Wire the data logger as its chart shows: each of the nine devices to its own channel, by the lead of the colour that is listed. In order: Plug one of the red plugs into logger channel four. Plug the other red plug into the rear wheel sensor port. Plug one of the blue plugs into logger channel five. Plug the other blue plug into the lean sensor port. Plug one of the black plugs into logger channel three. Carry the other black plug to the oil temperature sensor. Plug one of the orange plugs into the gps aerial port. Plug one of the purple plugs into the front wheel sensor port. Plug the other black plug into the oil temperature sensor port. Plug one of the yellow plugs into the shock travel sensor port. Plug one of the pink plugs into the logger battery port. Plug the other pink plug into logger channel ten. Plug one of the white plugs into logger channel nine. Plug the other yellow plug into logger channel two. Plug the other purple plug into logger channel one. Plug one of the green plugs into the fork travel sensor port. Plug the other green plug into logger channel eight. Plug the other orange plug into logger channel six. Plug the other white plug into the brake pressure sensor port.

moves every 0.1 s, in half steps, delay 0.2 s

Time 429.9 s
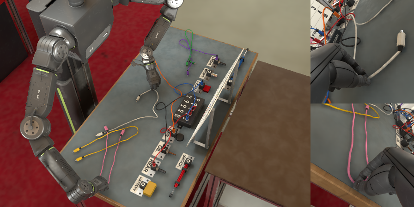C552 R434843407499600501554500584000t513535604i514543605m505537562r491534555l482533549e382766436 L491841548500600500464500593000t511464605i514457605m506463556r491465549l482465544e517746612

L500502503
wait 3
R500502503
R500500503t500497500i499504501 Lt502494498i501505498m500500502r500500501l500501501
R500492503t500491500i499509501l500500501e489484491 Lt501505500i499494500m500500504r500500503l500501503e497500511
R500484503t500488500i499512500m500500501 L500498500t502513499i499487500m499500505r500500504
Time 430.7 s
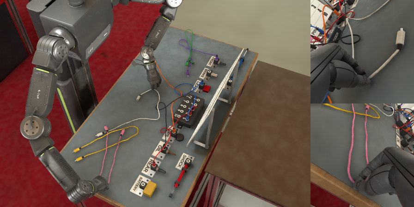C552 R434843407499600500554500584000t513535604i514543605m505537562r491534555l482533549e382766436 L491841549500600500464500593000t511464605i514457605m506463556r491465549l482465544e516746613

R497468506t500489500i499510500e476460482 L500490503t502514499i499486500m499500505e494496523
R493452510i499506500 L501480504t502511499i499489500l500500501
R482440524500498500500 L506468508499494499500t500505499i499496500r500500502l500500501e490482538
R473434538500494500500t500499500e441416480 L514456514499488499500t500501500l500500501e486478551
R463438557500482500500 L528454523500478500500i500501500l500500501e474480568
